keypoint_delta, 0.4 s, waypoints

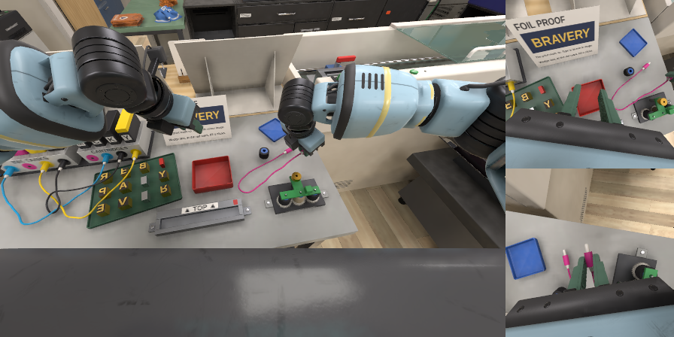R 157 410 364, 32 92 22, 55 1 -83, 13. L -151 296 338, 15 87 48, 96 0 -29, 33. Base. Head 0 54. Camera 493, 0 81 58, 100 0 0

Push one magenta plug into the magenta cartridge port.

R511446459509502486494501508 L525504512507501493509501500 B500500500 E500500
